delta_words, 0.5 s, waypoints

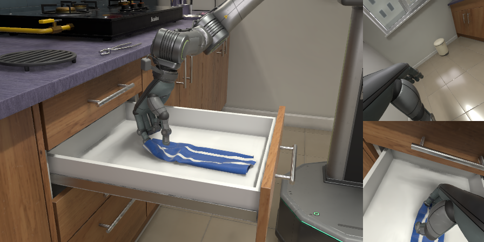R -59 382 857, 28 88 -40, -74 46 50, 20, tips 18 29 148, 18 82 149, 8 52 89, -12 48 78, -26 47 71. L 704 85 401, 0 100 0, 31 0 95, 114, tips 18 13 147, 25 -124 148, 5 -125 149, -15 -125 145, -33 -123 122. Camera 998, 0 35 94, 100 -1 0

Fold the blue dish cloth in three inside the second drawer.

R right 6 up 18 ccw 1 tipright 1 close 1t500500500i499500500m500500500r500500500l500500501 L right 0 tipaway 0
